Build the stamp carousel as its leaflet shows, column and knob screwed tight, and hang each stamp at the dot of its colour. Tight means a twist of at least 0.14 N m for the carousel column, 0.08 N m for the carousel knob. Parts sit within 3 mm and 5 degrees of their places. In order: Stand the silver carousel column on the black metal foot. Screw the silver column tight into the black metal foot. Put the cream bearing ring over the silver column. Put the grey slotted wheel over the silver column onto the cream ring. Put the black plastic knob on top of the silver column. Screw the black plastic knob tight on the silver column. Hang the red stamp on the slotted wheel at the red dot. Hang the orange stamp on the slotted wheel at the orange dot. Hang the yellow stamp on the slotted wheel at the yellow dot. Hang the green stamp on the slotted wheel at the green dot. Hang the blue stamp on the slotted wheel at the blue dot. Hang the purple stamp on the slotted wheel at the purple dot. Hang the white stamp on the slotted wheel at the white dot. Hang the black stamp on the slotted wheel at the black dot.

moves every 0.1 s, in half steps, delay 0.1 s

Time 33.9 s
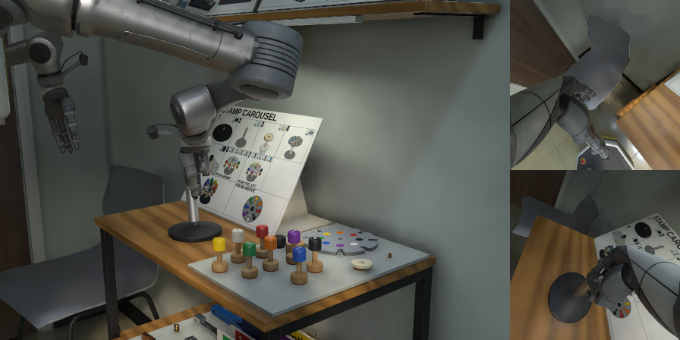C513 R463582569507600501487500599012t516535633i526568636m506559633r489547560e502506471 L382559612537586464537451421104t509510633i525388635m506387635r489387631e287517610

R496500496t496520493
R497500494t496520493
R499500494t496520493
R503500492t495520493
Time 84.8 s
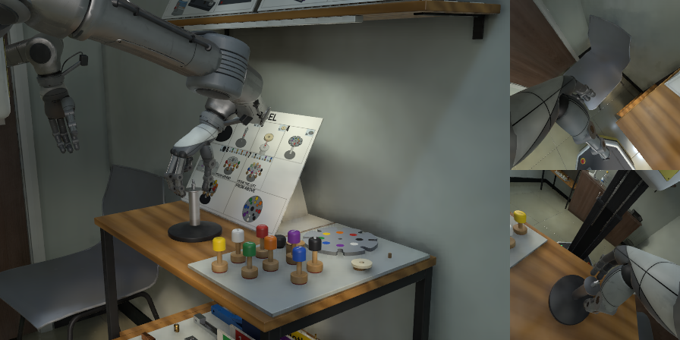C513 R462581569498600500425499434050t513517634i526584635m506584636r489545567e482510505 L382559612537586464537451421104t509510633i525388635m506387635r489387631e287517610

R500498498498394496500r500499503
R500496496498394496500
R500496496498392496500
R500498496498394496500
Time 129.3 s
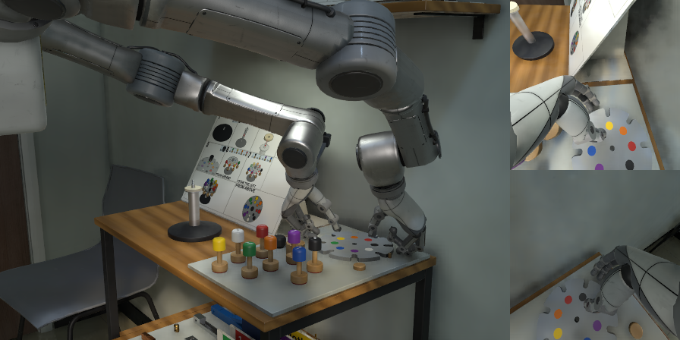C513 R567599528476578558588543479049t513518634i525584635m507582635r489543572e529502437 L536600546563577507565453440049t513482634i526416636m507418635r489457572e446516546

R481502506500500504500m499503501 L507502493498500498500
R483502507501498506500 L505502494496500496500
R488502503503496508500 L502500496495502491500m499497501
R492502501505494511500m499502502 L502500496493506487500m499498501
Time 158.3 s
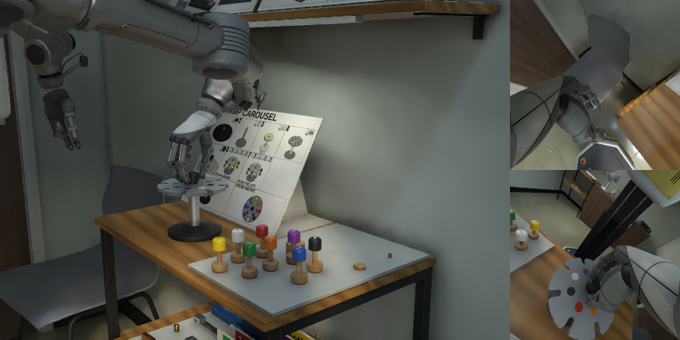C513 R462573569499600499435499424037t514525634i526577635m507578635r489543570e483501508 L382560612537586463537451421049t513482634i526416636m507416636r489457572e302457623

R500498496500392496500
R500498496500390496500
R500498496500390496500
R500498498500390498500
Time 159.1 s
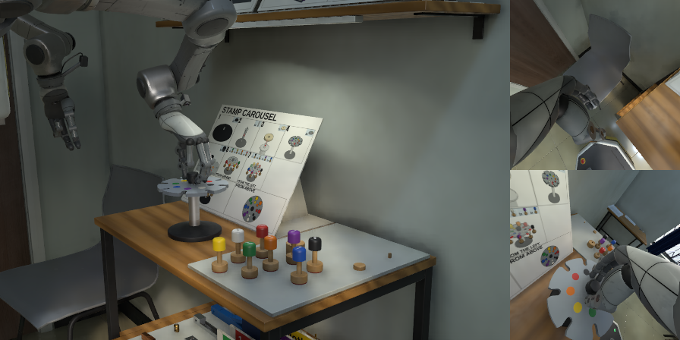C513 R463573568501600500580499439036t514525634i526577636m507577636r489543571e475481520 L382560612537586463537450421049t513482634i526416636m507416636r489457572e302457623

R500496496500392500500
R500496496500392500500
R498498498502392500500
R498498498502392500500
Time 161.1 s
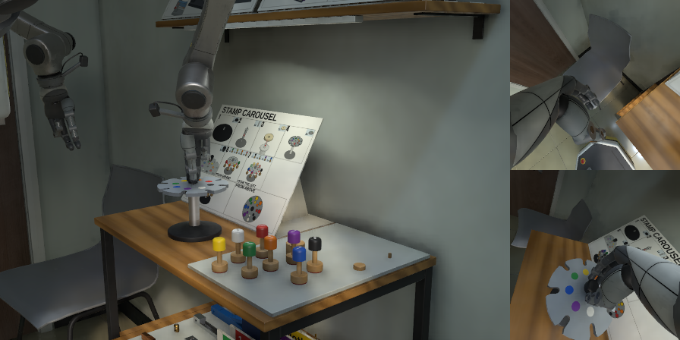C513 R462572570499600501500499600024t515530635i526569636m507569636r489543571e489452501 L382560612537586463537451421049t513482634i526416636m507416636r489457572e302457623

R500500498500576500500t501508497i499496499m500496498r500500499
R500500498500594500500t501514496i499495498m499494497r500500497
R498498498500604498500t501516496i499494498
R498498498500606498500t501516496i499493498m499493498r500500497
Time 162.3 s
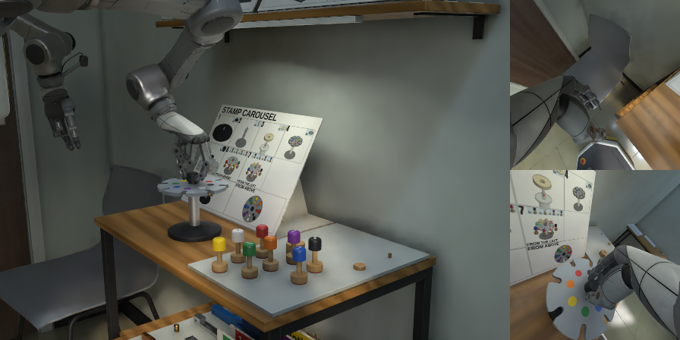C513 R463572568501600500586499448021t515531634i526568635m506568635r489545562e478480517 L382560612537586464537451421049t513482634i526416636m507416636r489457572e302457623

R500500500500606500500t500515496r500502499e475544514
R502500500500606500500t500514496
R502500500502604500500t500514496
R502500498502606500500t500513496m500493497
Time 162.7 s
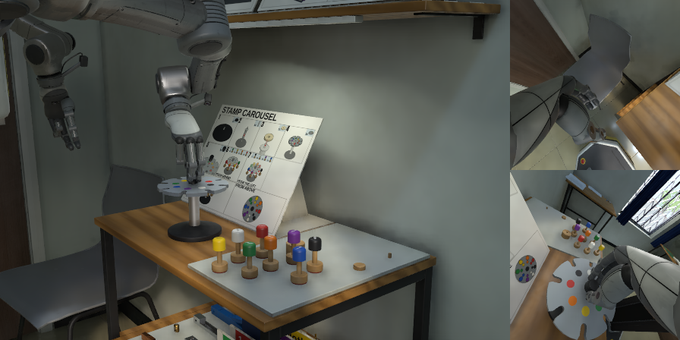C513 R462572568501600498525498403020t515532634i526568636m506568635r489547560e473490520 L382560612537586463537451421049t513482634i526416636m507416636r489457572e302457623

R502500498502606500500t500513496i498491497m500492497
R502500498500606500500t500513496
R502500498502606500500t500513496
R502500498502606500500t500513497
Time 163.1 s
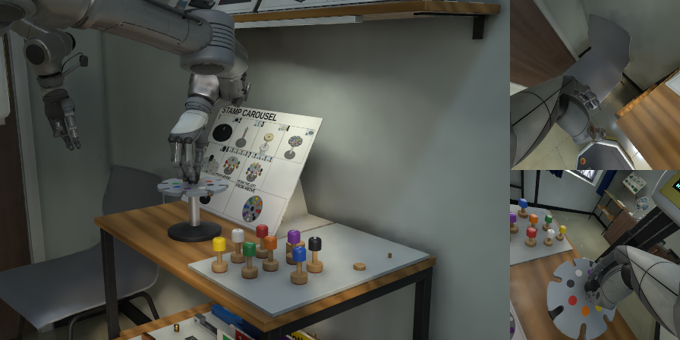C513 R461573569501600498450498414020t515532634i526568635m506568635r489547560e476499515 L382560612537586463537451421049t513482634i526416636m507416636r489457572e302457623

R502500496502606500500t499513497e555526431
R502500496502606502500t499513497
R502500498502606502500t499514496i498492498m500493498
R502500498502606502500t499514496
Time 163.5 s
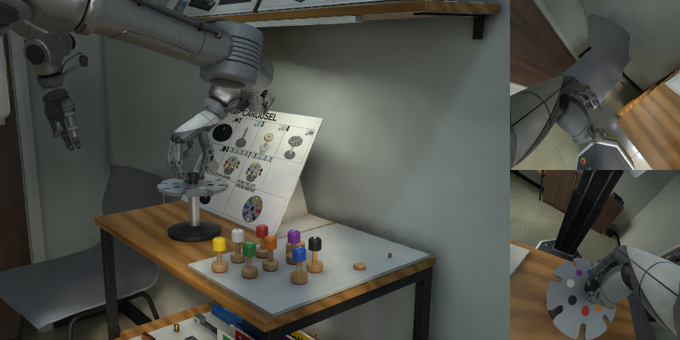C513 R461573569500600498404499474020t515531634i526568635m506567635r489547560e488505500 L382560612537586463537450421049t513482634i526416636m507416636r489457572e302457623

R500500496502606500500t499514496m500494498
R500500496502604500500t499514496
R500500496504588502500t499514496
R500500498504566502500t499514496
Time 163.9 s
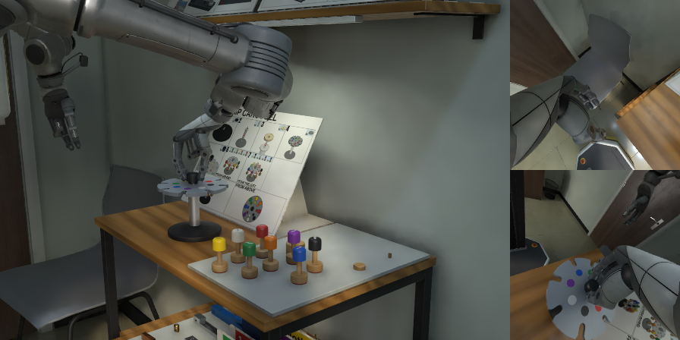C513 R462573570499600499412500547020t515531634i526568635m506567635r489547560e498507481 L382560612537586463537451421049t513482634i526416636m507416636r489457572e302457623

R500500498502536502500t499514496
Rt499514496
R500500498502502500500t499514496
Rt499514496
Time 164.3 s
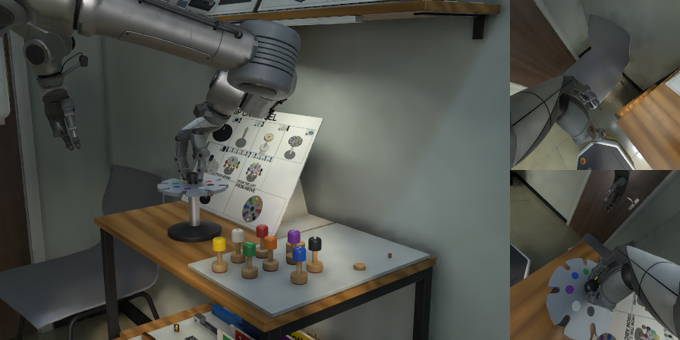C513 R462573570498600500425499566020t515531634i526568635m506567635r489547560e501506474 L382560612537586463537451421049t513482634i526416636m507416636r489457572e302457623

Rt499514496
Rt499511497i499494498m500496498
R500498498500498500500t500504499i500498499m500498499
R500498498500492500500t500499500i500501500m500501500
R500498498500472500500
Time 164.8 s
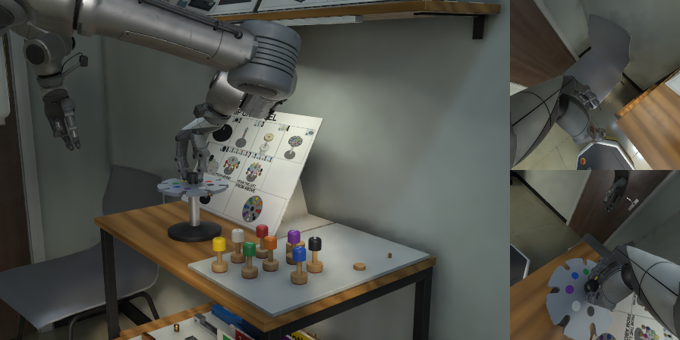C513 R462573570498600500424499565021t515531634i526568635m506567635r489547560e501506474 L382560612537586463537451421049t513482634i526416636m507416636r489457572e302457623

R498498496500450500500t500499500i499501500m500501500
R498500498500424500500t500499500m500501500
R500500498500404498500t500497500i500503500m500503500
R498498498500396498500t499493500i500507500m500508500r500499503
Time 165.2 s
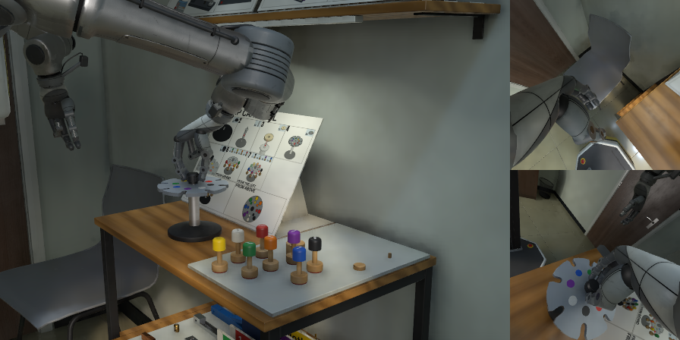C513 R462573570498600500406498535025t515529634i526570635m506569635r489547560e498508481 L382560612537586464537451421049t513482634i526416636m507416636r489457572e302457623

R498498498498394500500t499495500i500508500r500499506
R498498498498394498500i500505500
R498496498498394498500t500501500i500501500r500499506
R498496496498394496500t500501500r500498505
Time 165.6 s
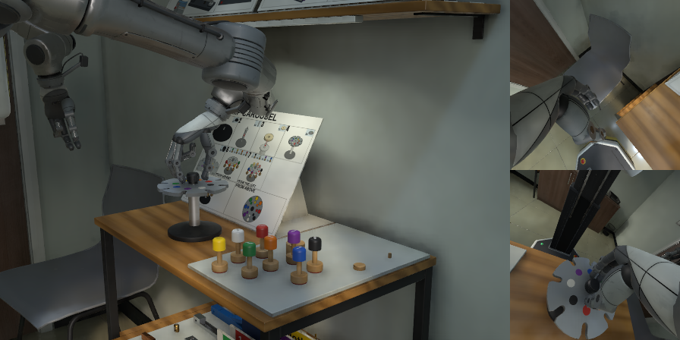C513 R462573569498600500409498459038t514524634i526578636m506577635r489546566e487504501 L382560612537586463537451421049t513482634i526416636m507416636r489457572e302457623

R500496496498394496500r500498504
R500496496498394496500
R500498496498394496500
R500498496500394496500r500500501
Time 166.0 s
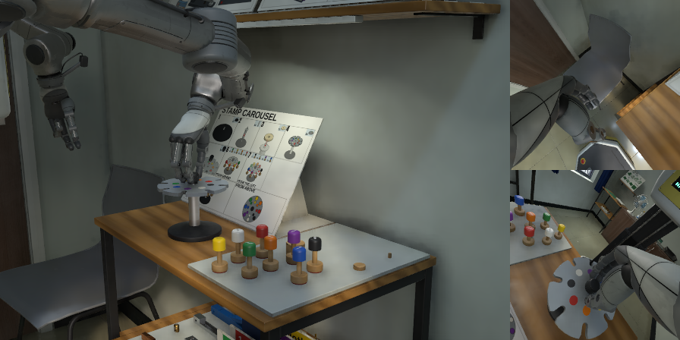C513 R462573569499600499465499406037t514524634i526577636m506577635r489544571e477497515 L382560612537586463537451421049t513482634i526416636m507416636r489457572e302457623

R500498498500394498500
R500496496500394498500
R500496496500394498500
R500498496500394498500
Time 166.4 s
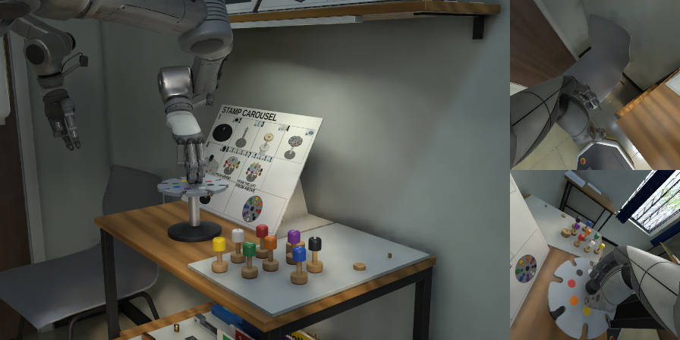C513 R462573569500600500542500409037t514524634i526577636m506577635r489544571e474488520 L382560612537586463537451421049t513482634i526416636m507416636r489457572e302457623

R498498496500396498500
R498496498500396498500
R500496498500396498500
R500498496500396500500
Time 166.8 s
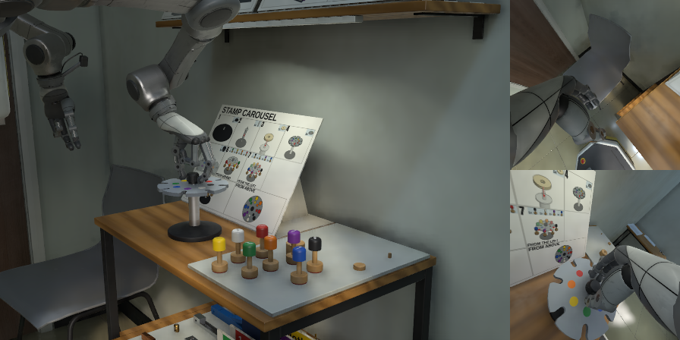C513 R463573569501600501597499475037t514524634i526577636m506577635r489544571e478473518 L382560612537586463537450421049t513482634i526416636m507416636r489457572e302457623

R498498496500396500500
R498496496500396500500
R500496498502396502500
R500498498502398502500
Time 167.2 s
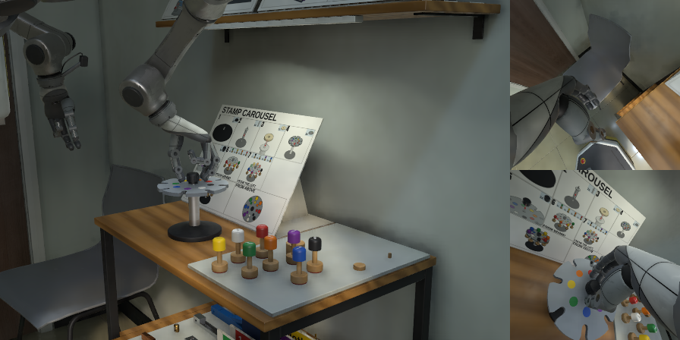C513 R463573570501600501586499551037t514524634i526577635m506577635r489544571e485462510 L382560612537585463537450421049t513482634i526416636m507416636r489457572e302457623

R500498496502398502500
R500496496502396502500
R500496496502398502500e506456478
R502498498502416502500
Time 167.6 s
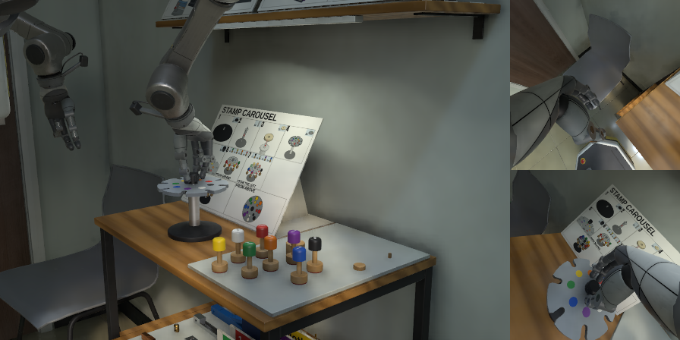C513 R462573570500600501534499594037t514524634i526577635m506577635r489544571e490457502 L382560612537586463537451421049t513482634i526416636m507416636r489457572e302457623

R502496498500438502500e489476505
R502496498500466502500
hold
hold
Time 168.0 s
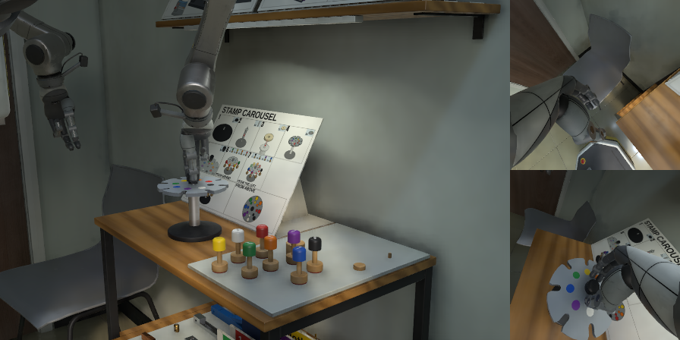C513 R462573570500600501486499599037t514524634i526577636m506577635r489544571e488450502 L382560612537586463537450421049t513482634i526416636m507416636r489457572e302457623

hold
hold
hold
R498498500
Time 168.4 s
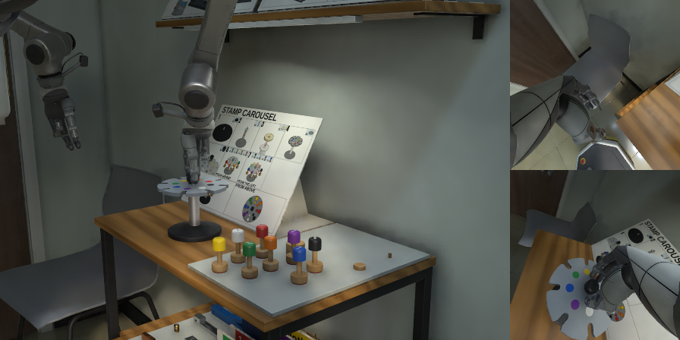C513 R462573570499600501486499599037t514524634i526577636m506577635r489544571e489451502 L382560612537586463537451421049t513482634i526416636m507416636r489457572e302457623

R498498500
hold
hold
R500500498502502500500t500502500i500498500m501498500
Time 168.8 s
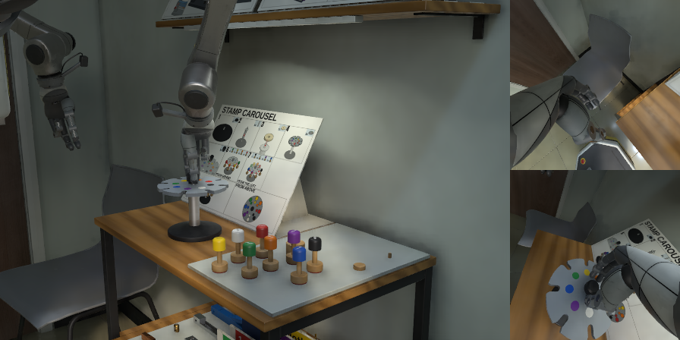C513 R462572570499600501487499599037t514524634i526577636m506577635r489544571e488450502 L382560612537586463537451421049t513482634i526416636m507416636r489457572e302457623

R498500498500506500500t501506500i500494500m501495500
R498498498500510500500t501509500i500491500m500491500
R500498498500514500500t502510500m500490500
R500498496500530500500t500500499i500494500m500494500
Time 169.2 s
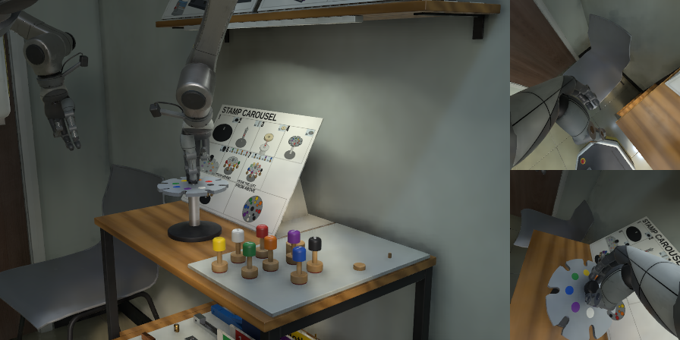C513 R462573570499600501492499600026t515528635i526570636m507571636r489544571e489451502 L382560612537586463537451421049t513482634i526416636m507416636r489457572e302457623

R498500498500550500500t500503499i500499500m500499500
R498500498500576500500t501508498i499497499m500499499r500500499e514550495
R498500498500596500500t502515497i499495498m499496498r500500497
R496498498502604498500t502517496i499493498m500494497e480550538
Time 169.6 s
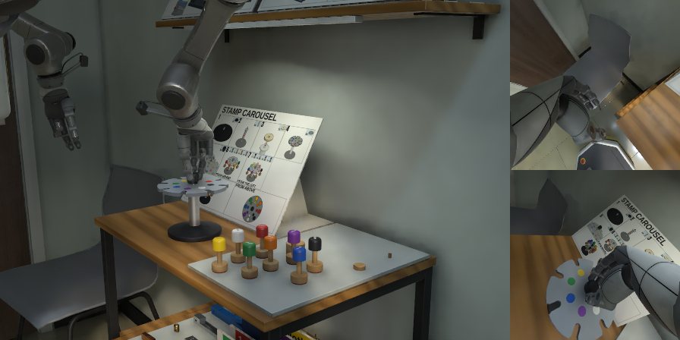C513 R463573570499600501535500594022t515529635i525568635m507567635r489544571e492458499 L382560612537586463537451421049t513482634i526416636m507416636r489457572e302457623

R496498500500604498500t502517496r500500497
R496498502500604498500t501516496i499493498m500495498r500500497
R496498502500606498500t501516496r500500497
R498498502500606498500t501516496r500500497
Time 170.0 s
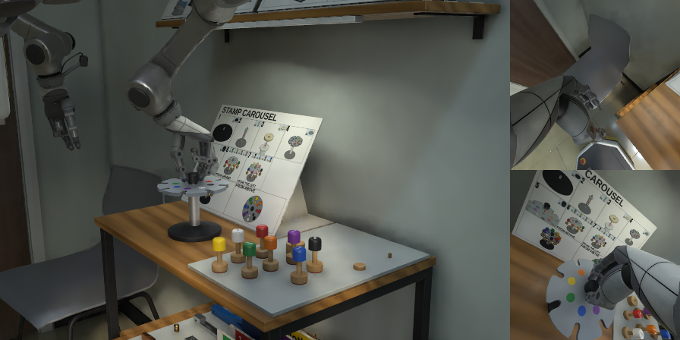C513 R463573569500600502591499542021t515530635i526567635m507566635r489544567e488468507 L382560612537586464537451421049t513482634i526416636m507416636r489457572e302457623

R498498502500606498500t501516496r500501497
R498500502498606500500t501516496r500501497
R498500502500604500500t501516496r500501497
R498500502500604500500t501515496r500501497
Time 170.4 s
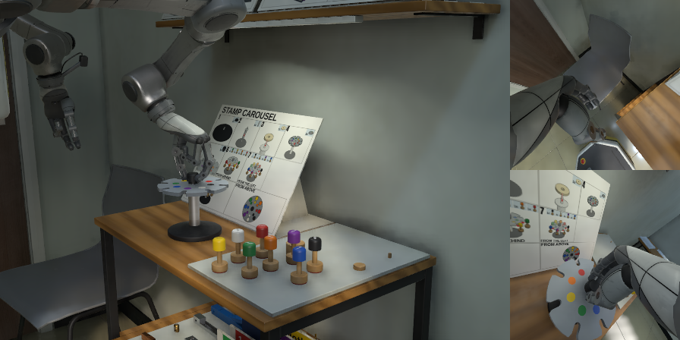C513 R463573569501600500594499466020t515531635i526568635m507567635r489545563e480479516 L382560612537586464537451421049t513482634i526416636m507416636r489457572e302457623

R500500502500606500500t501515496
R500500502500606500500t500514496i499491497m500493497r500501499e470536519
R500500500500606498500t500513496r500501499
R500500500500606498500t500513496e486530505
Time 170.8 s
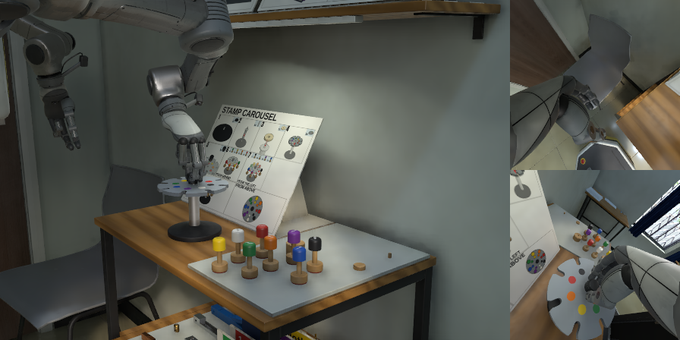C513 R462573569501600499543499410020t516532634i526569636m507568635r489546561e474489519 L382560612537586464537451421049t513482634i526416636m507416636r489457572e302457623

R502500500502606500500t500513496i498490497
R502498500502604500500t500513496
R502498500502604500500t500512496
R500500500502606500500t500512496
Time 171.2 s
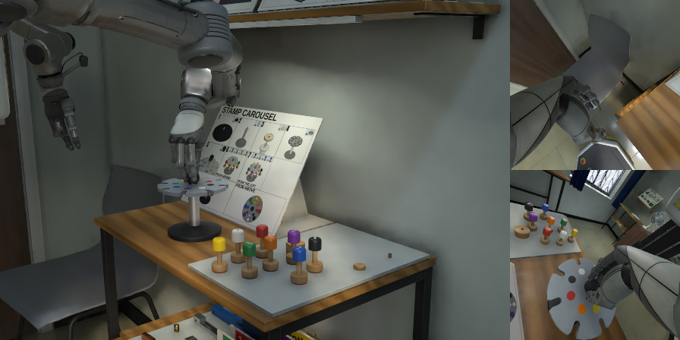C513 R462573569501600498468498405020t516533634i526569636m507568635r489546560e475496518 L382560612537586463537451421049t513482634i526416636m507416636r489457572e302457623

R500500498502606500500t500512497i498489497
R500500498502606502500t500512497
R500500498502606502500t500513497
R500500498502606500500t500513496m499494498
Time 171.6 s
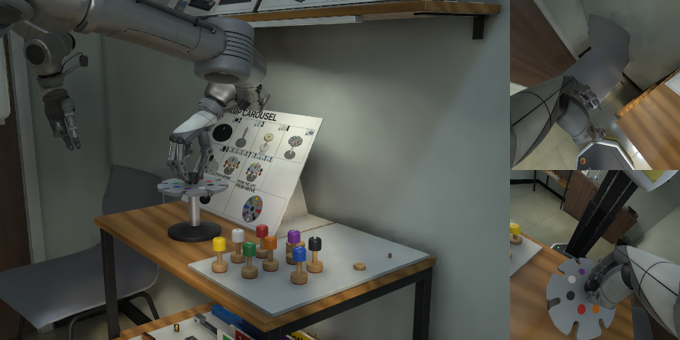C513 R461573569500600498410499455020t515532634i526568635m507567635r489546560e484503506 L382560612537586463537451421049t513482634i526416636m507416636r489457572e302457623

R500500498502606500500t500514496i498491497
R500500498504608502500t500514496
R500498498504604502500t500515496
R500498498504586502500t500515496i499492498m500496499e529504428
